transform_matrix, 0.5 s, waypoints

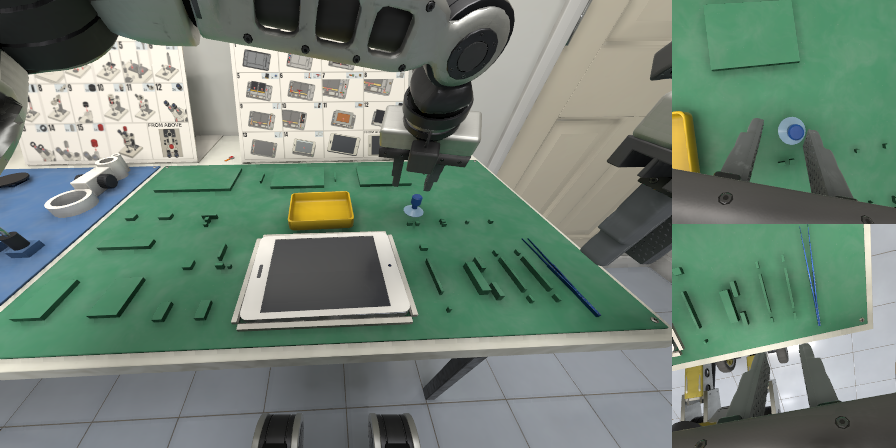R 260 -258 111, 0 0 -100, 4 -100 0, 30. L 452 -128 67, 41 -13 -90, -30 -96 0, 40. Base. Head 0 41. Camera 124 0 259, 75 0 -66, 0 -100 0
right matrix: 0.999 0.045 -0.002 0.260 0.045 -0.999 -0.004 -0.258 -0.002 0.004 -1.000 0.111; gripper: 0.030
left matrix: 0.863 -0.296 0.409 0.452 -0.266 -0.955 -0.131 -0.128 0.430 0.004 -0.903 0.067; gripper: 0.040
base: 0.000 0.000 0.000
head: 0.000 0.722

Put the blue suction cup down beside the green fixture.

right matrix: 0.999 0.045 -0.003 0.260 0.045 -0.999 -0.004 -0.258 -0.003 0.004 -1.000 0.110
left matrix: 0.863 -0.296 0.409 0.425 -0.266 -0.955 -0.130 -0.007 0.429 0.004 -0.903 0.085
